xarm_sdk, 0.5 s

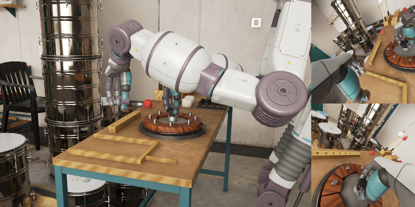R 470 101 90, 0 0 -100, 66 -75 0, 37, tips 21 29 153, 34 86 155, 9 87 155. L 571 386 165, 0 0 -100, -76 64 0, 57, tips 21 -19 153, 34 -96 155, 9 -97 155. Camera 103 1283 390, 34 -91 -22, -94 -35 1
right.set_servo_cartesian([470.0, 100.9, 89.6, -179.9, 0.0, 41.6])
right.set_gripper_position(265)
right.move_thumb(20.8, 29.3, 153.3)
right.move_index(33.8, 86.2, 154.9)
right.move_middle(8.8, 87.4, 154.5)
left.set_servo_cartesian([571.0, 385.7, 164.8, -180.0, 0.2, -130.2])
left.set_gripper_position(404)
left.move_thumb(21.4, -19.4, 153.1)
left.move_index(33.7, -96.2, 154.7)
left.move_middle(9.0, -96.6, 154.6)

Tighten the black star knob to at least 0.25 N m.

right.set_servo_cartesian([470.6, 102.1, 89.7, -179.9, 0.0, 41.8])
right.set_gripper_position(329)
right.move_thumb(20.5, 23.3, 153.4)
right.move_index(33.9, 92.0, 155.1)
right.move_middle(8.7, 92.5, 154.9)
left.set_servo_cartesian([571.0, 385.7, 165.0, -180.0, 0.2, -130.2])
left.set_gripper_position(403)
left.move_thumb(21.3, -18.7, 153.1)
left.move_index(33.7, -96.1, 154.7)
left.move_middle(8.9, -96.7, 154.6)
